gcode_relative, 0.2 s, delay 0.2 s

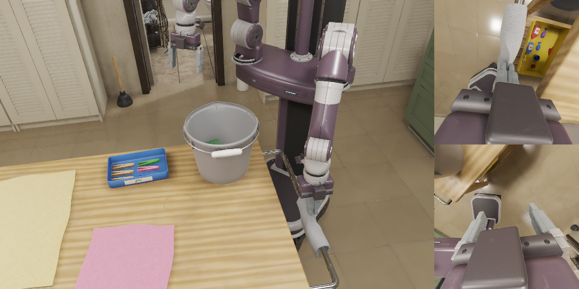R 374 -243 1045, 15 0 -99, 26 -96 4, 94. L 504 349 786, 6 7 -100, 71 -70 0, 5. Camera 1236 605 1658, -59 -50 -63, -61 79 -5

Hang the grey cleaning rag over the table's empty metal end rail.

T2 G91 G1 X-0.7 Y-0.6 Z-2.2 A1.2 B-1.1 C-0.1 S2.0
